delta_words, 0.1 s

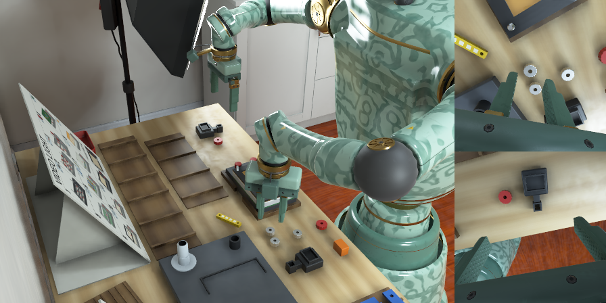R -14 707 1287, -1 100 0, -44 0 90, 110. L 92 766 869, 0 100 0, 97 0 -26, 34. Base. Camera 825, 0 57 82, 100 1 0

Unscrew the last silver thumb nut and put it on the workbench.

R right 0 L right 2 up 26 away 4 cw 27 B500500500
